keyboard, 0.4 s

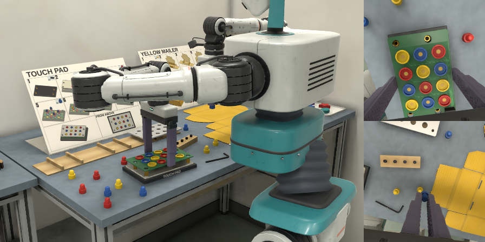R 109 378 1412, 0 100 0, 63 0 77, 12. L -68 487 1181, 0 100 0, -61 1 79, 111. Base. Camera 1354, 0 30 95, 100 0 0

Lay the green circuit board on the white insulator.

R> x12 L> a1 f4 s1 x7
